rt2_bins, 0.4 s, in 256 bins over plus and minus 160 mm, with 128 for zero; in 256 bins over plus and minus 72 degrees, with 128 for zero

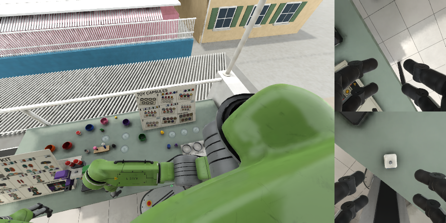R 271 116 129, -3 -2 -100, 38 -92 1, 64, tips 18 -40 146, 18 40 147, -18 39 147, -18 -39 147. L 324 467 143, 0 1 -100, -62 78 1, 32, tips 18 24 147, 18 -24 147, -18 -24 146, -18 24 147. Base. Camera 93 -37 846, 48 -32 -82, -55 -84 0

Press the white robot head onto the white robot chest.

0 123 123 115 128 127 131 127 128 128 128 128 128 128 128 128 128 128 128 128 128 128 128 128 128 128 191 128 128 128 128 128 128 128 128 128 128 128 128 128 128 128
